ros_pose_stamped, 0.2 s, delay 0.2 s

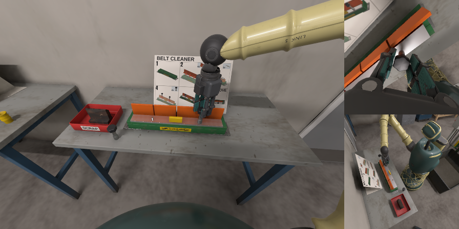R 535 -178 942, 0 0 -100, -92 -40 0, 37. Camera 134 -9 1285, 74 -7 -67, -10 -99 0
pose: {position: {x: 0.5355, y: -0.1779, z: 0.9416}, orientation: {x: -0.837, y: 0.547, z: 0.000, w: 0.002}}
gripper: {position: 0.0371}

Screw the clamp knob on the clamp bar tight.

pose: {position: {x: 0.5340, y: -0.1773, z: 0.9413}, orientation: {x: -0.670, y: 0.742, z: -0.001, w: 0.001}}
gripper: {position: 0.0274}
